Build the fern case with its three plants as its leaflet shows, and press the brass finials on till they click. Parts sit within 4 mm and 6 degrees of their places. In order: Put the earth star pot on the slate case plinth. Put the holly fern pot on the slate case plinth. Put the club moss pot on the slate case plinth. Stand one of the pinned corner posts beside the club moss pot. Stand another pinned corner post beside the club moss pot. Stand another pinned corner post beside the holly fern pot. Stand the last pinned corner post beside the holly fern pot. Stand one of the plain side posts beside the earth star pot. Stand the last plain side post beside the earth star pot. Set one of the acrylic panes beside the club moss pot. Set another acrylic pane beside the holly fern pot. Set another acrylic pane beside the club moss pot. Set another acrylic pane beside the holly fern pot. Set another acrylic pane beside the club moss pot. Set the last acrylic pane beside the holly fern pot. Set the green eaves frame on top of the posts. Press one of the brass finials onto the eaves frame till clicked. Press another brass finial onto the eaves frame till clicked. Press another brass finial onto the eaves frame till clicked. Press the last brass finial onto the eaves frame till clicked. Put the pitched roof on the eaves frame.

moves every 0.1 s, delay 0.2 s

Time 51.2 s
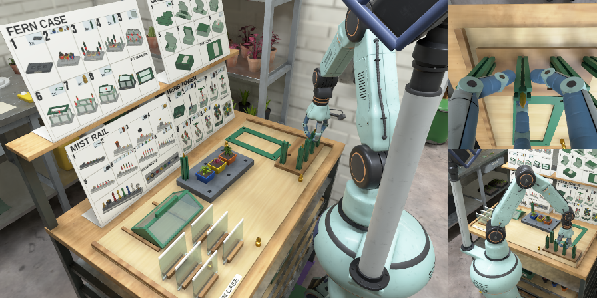C535 R591676528501600500410500456021t500482647i516510647m484509647e593551468

hold
Ri490492495
R500498500
R500490500
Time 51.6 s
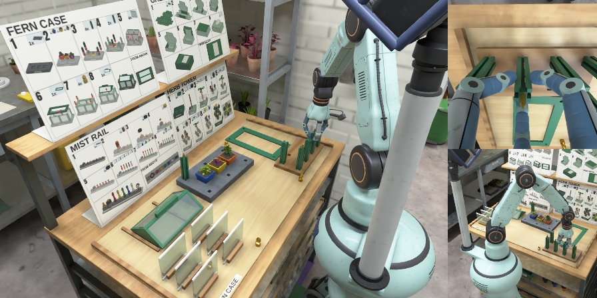C535 R591676528501600500410500456019t500483647i515510647m485508646e593551468

R499480500
R499469500
R498461500
R497454501500500501500
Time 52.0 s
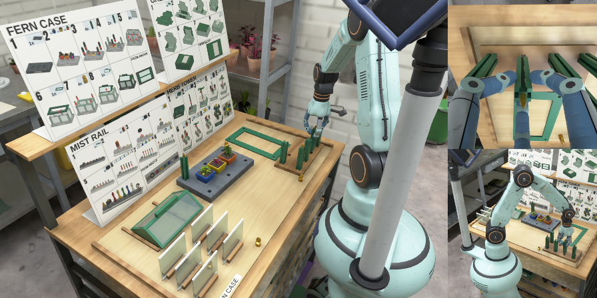C535 R591670528501600500410500456019t500483647i516510647m485508646e593549465

R494451500t500509496i488491494m510495495
R485455494t500510496i486490493m511494494
R474463486t500511495i485489492m513493493
R465477480
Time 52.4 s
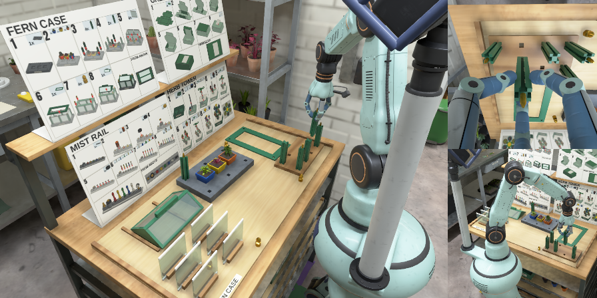C535 R589650527500600501410500456019t500483647i515510647m486508646e594544454

R460491477499501500500m512494494
R458500474
R457503472
R455503471500501500500
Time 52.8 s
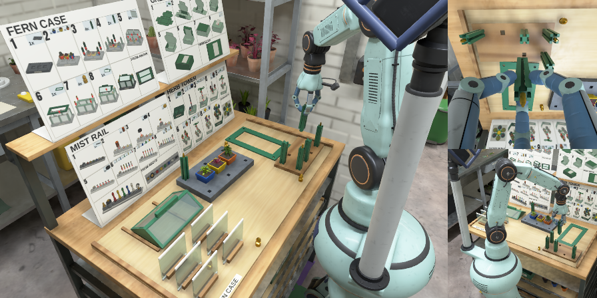C535 R573642518500600500410500456018t500483647i515510647m486508646e592541443

R454502472
R454503472499501501500
R453504471
R453504470
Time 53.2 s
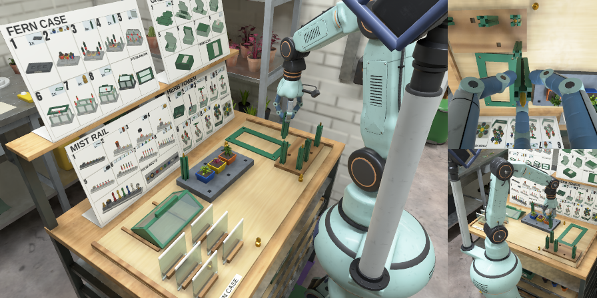C535 R554643506501600501410501457018t500483647i515510647m486508646e590540438

R455505470
R457505472499501501500
R457505474
R457504475
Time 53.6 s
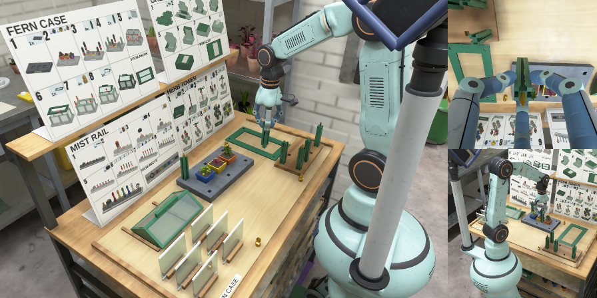C535 R532645491501600500409501458018t500483647i515510647m486508646e584540436

R456503474500501501500
R455504473
R454505472499501501500i486488491m511494494
R454506473
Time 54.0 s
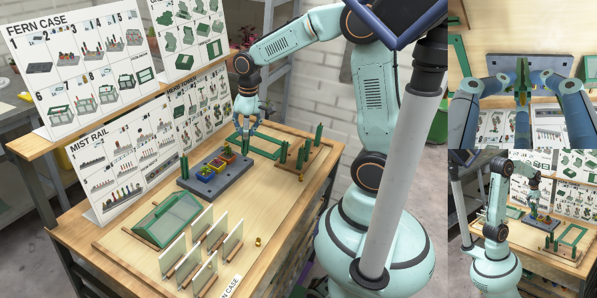C535 R516646481501600501409501459018t500483647i515510647m486508646e579542437

R455507475499501501500
R458514477
R463523479
R475532486
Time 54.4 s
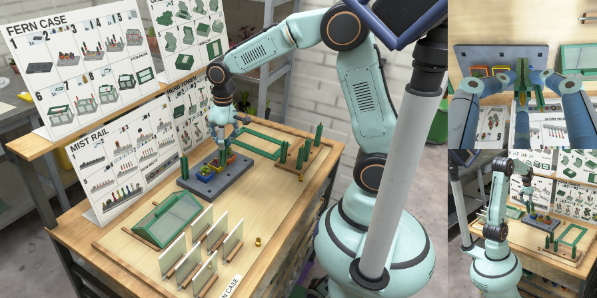C535 R494650468501600500408501461018t500483647i515509647m486508646e564547438

R486536493
R495531497
R499522500
R500511500
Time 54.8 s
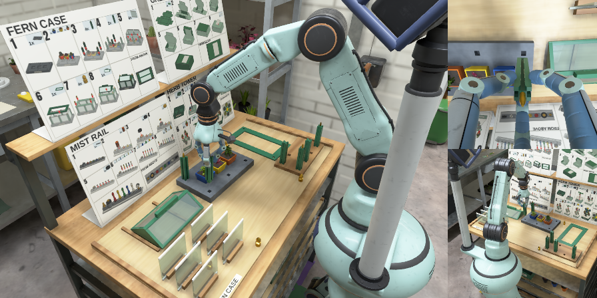C535 R487662464501600499408500461018t500483647i515509647m486508645e556552439

R500504500t500510496i488490493m508495496
Rt500508496i490491494m506497497
Rt500509496
R500501500
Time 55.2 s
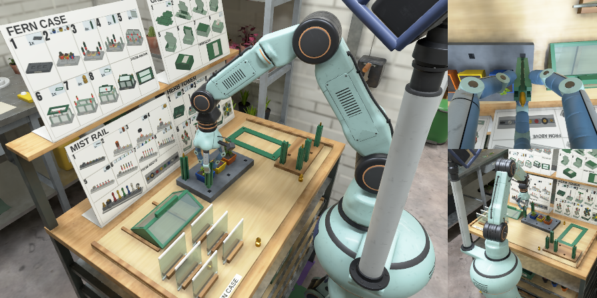C535 R487666464500600499408500461018t500483647i515509647m486508646e553554440

R500504500499500499500
R499507500499499497500
R498507500499499497500
R498505500498499498500
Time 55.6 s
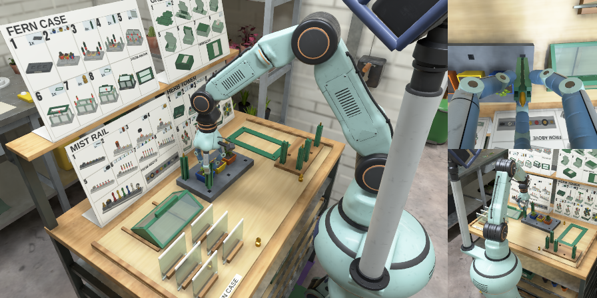C535 R487668464502600498408501460018t500482647i516509647m486508646e551555440

hold
R500501500
Rm505496498
hold
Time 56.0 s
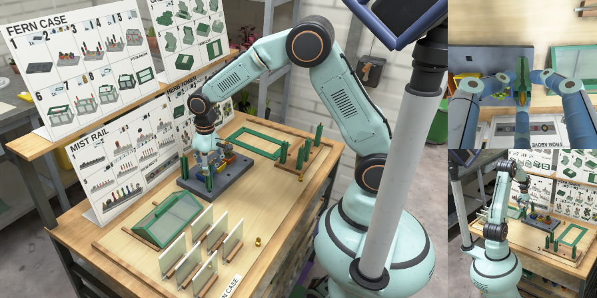C535 R486669464504600497409502459018t500482647i516509647m486508646e550556441

hold
R501501500
R501503499501500501500
R501505499
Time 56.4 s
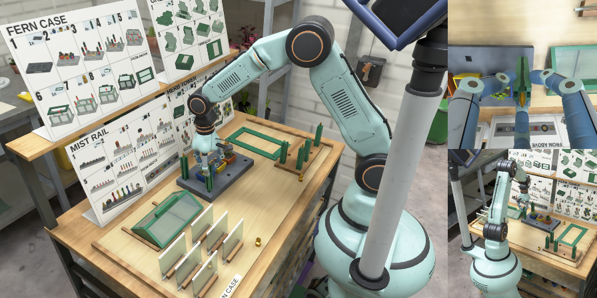C535 R486670464504600497409502459019t500482647i515509647m486508646e550556441

R501507500
R500511500t501511495i489489493m507496496
R499513499t501511495i488489493m508495496
R499512499t501512495i487488492m509495496
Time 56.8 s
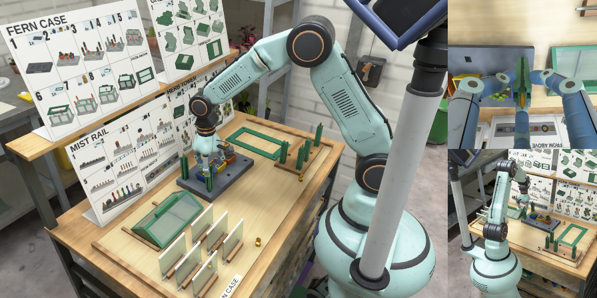C535 R487671464503600498409502459017t500483646i515509646m487507645e549556441

Rt501511495i488487492m505498498
Rt501511495i489487493
Rt501511495i489486493
R500504500
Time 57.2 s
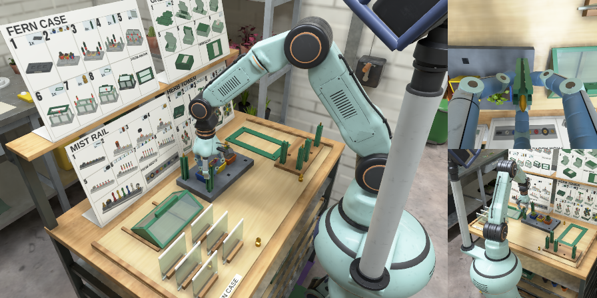C535 R487673464503600498409502459015t500483646i514510646m489506644e549557441

R500499499
R500494499t501512495m503499499
R500489500
R500486500t501511495i490487493m501500500
R499487500t501511495
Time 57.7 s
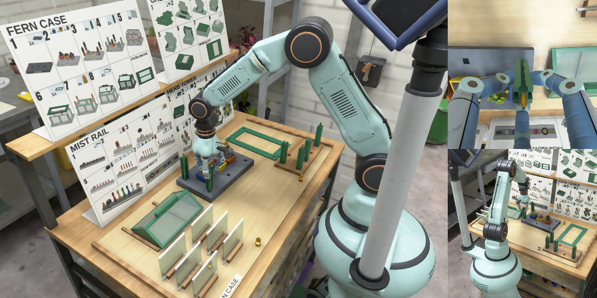C535 R487671463503600497409502459015t500483646i514510646m489506644e550556441

R499489499t501511495
R499494499t501511495m501499499
R500498500
hold
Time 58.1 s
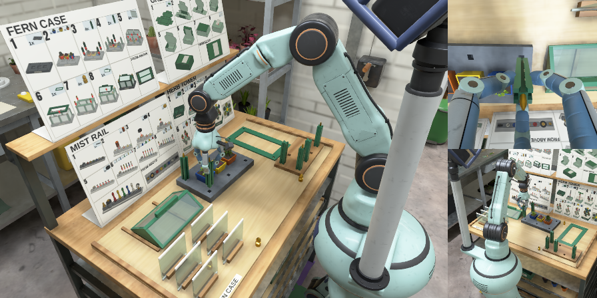C535 R486666463503600498409502459016t500483647i515510646m489506645e552555440

hold
R500506502499499499500t501512494i489485492m502499499
R499513503498499499500t501512494
R499515504498500499500t501512494
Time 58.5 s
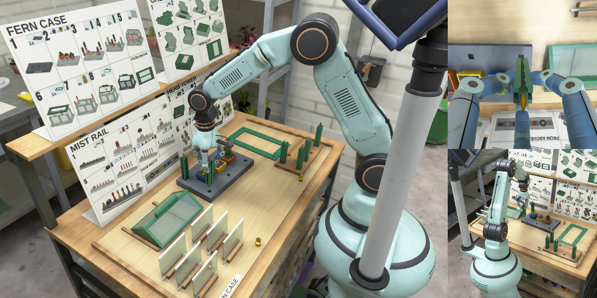C535 R486666463503600497409502459016t500483646i514510646m488506645e551555440

R499511503498500499500t501512494
R500506501
hold
hold
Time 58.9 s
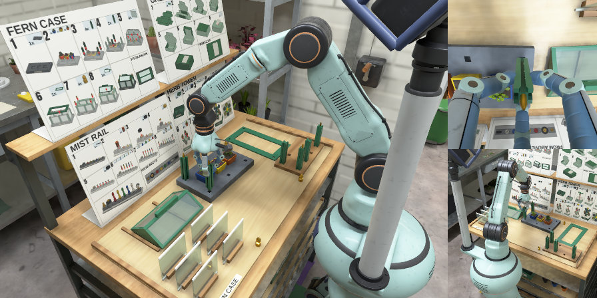C535 R486671464505600495409502459016t500483646i515510646m489506645e548557442

hold
R499502501
R499503501500499501500
R499505500
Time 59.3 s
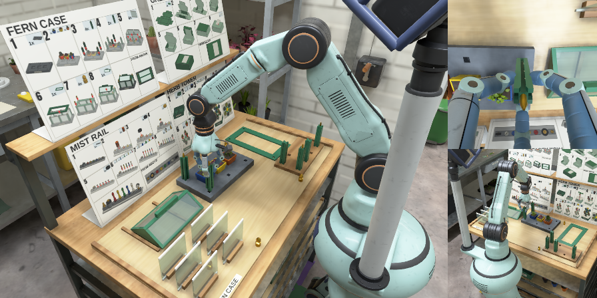C535 R486672464505600494409502458016t500483646i515510646m489506645e548558443

R500506500
R500507500
R501508500
hold
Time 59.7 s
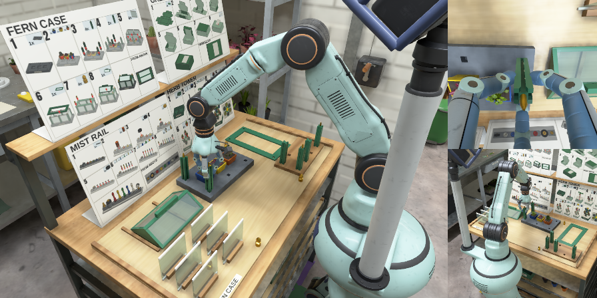C535 R486674465504600494409501458016t500483646i515510646m489506645e547559443

hold
R500500500
hold
Rt501509496i490491494m501499500
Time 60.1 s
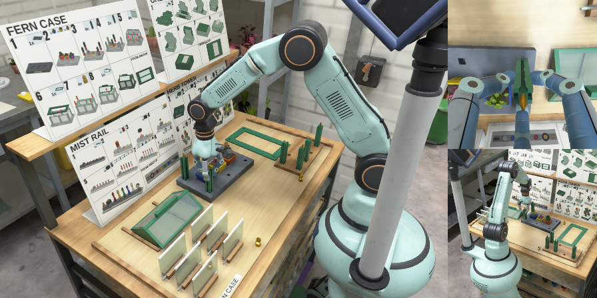C535 R486676465504600494409501458016t500483646i515510646m489506645e547559443

Rt500503499i497496498
Rt500499500i501500500m499501500
Rt500497500i503501500m497502500
Rt500495500i505502500m495503500
Rt500491500i508503500m491505501
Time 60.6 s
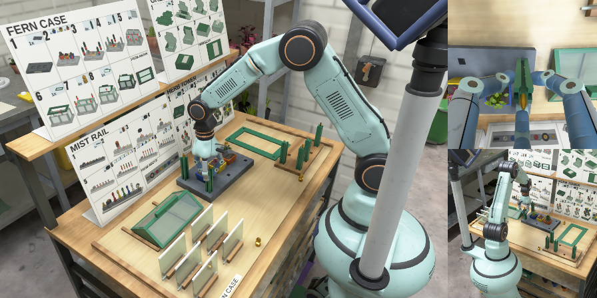C535 R486676465504600494409501458018t500481647i515511647m488507645e546559443

Rt500493500i507502500m492505501
Ri504501500m494504501
hold
Rm498501501
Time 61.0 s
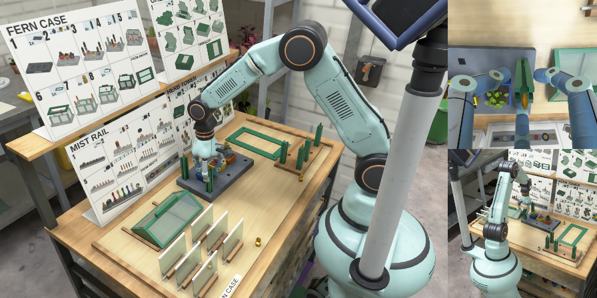C535 R486676465504600494409501458034t500474647i522514647m480511646e546559443

hold
hold
R499491500
R500480500
R502469503
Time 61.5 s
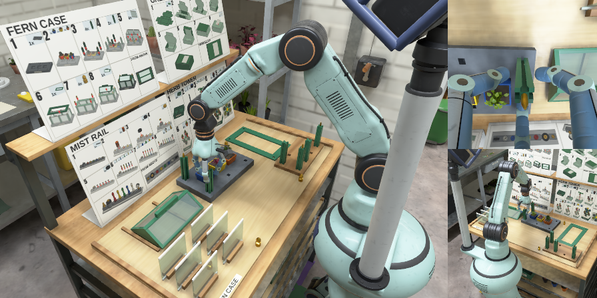C535 R486676465504600494409501458038t500473647i523514647m477513647e546559443

R507463508
R521465515
R534473521t500498500i502501500m498501500
R541486526500500500500
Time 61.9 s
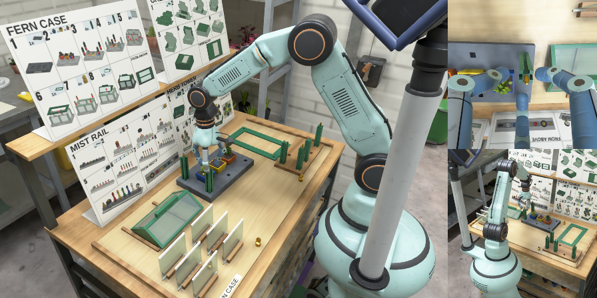C535 R487664466504600494409501458038t500473647i523514647m477513647e552554442

R544497530501500500500t500499500
R545502530501500500500
R546501529501500500500
R546500529
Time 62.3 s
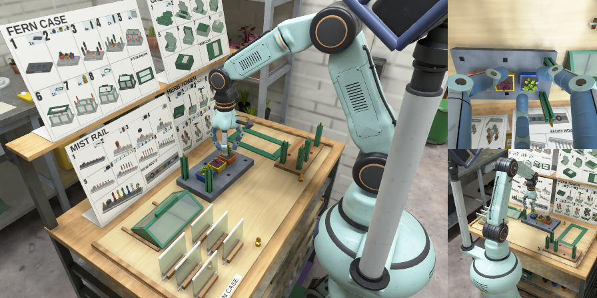C535 R504656477503600495409500458042t500471647i525515647m475514647e565548443

R544500529501500500500
R543501528
R544501529
R544500530502499499500
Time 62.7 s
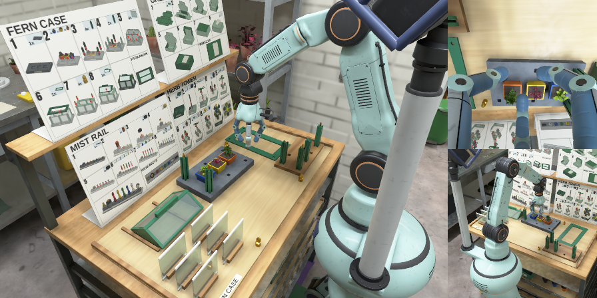C535 R526657492502600495409499458042t500471647i525515647m475514647e576544445

R544500530
R544502529501500500500
R545503530501500500500
R544501529
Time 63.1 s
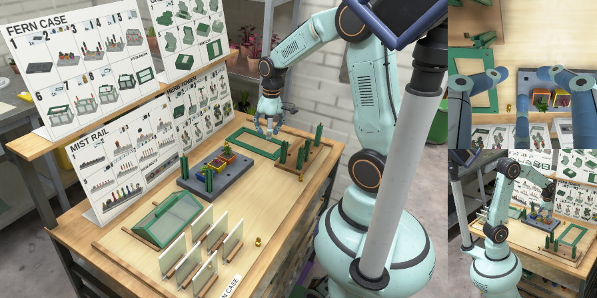C535 R542657503502600497410500457042t500471647i525515647m475514647e581544447

R545500529502500499500
R545500529502500500500
R545501530
R545502531
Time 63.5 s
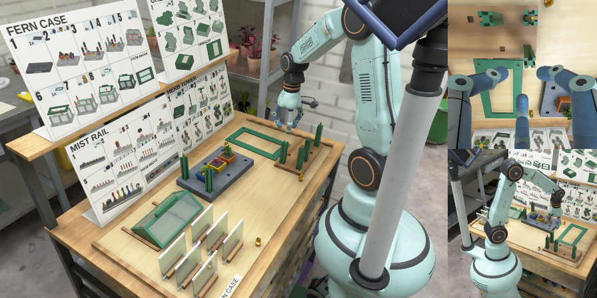C535 R562657516501600498410500457042t500471647i525515647m475514647e586544451

R545502532
R545503531501500500500
R543504530502500500500
R537508526
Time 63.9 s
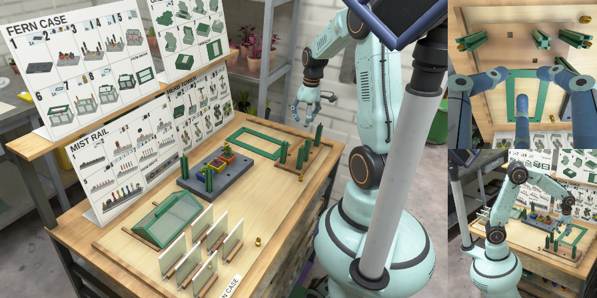C535 R582658529500600498410499457042t500471647i525515647m475514647e591546459

R530512520
R518516512
R506517504
R501511500
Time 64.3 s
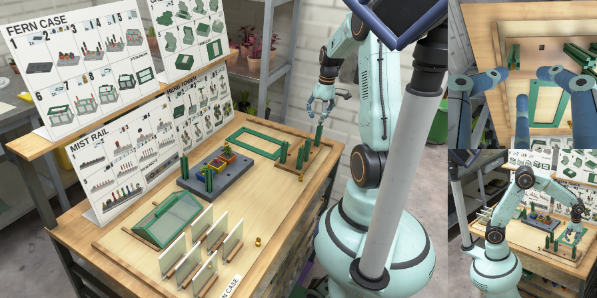C535 R598661540499600499410499457042t500471647i525515647m475514647e597551468

hold
hold
R500506500500499500500
R500513500
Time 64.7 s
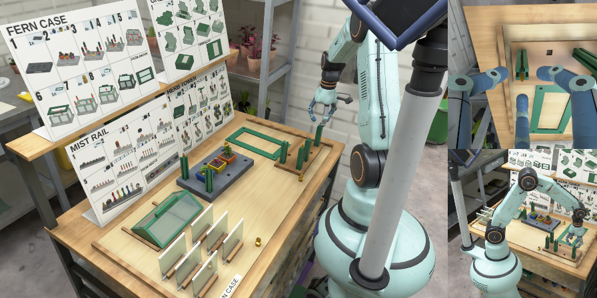C535 R600666541500600500410500457042t500471647i525515647m475514647e597552471

R500517501500499500500
R501518501501499500500t500505500i496497500m505497500
R501516502501499500500
R500512501t500505500i495497500m505497500
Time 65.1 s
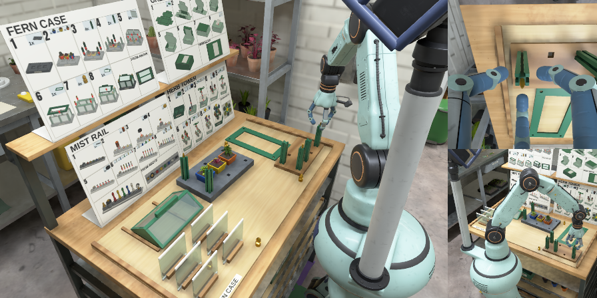C535 R600670541500600499410500456042t500471647i525515647m475514647e597554473

R500507501t500505500i495497500m505497500
Rt500505500i495497500m505497500
R500500500t500505500i495497500m505497500
Rt500505500i495497500m505497500
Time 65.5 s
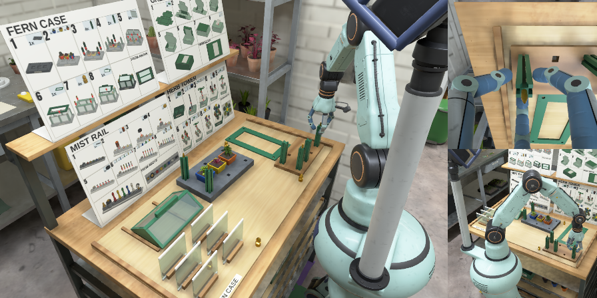C535 R600676542500600500411500455029t500477647i520511647m481511647e597556476

Rt500501500i499500500m505497500
Rm505497499
Rt500504499i495497498m503498498
Rt500508497i489493495m507496496
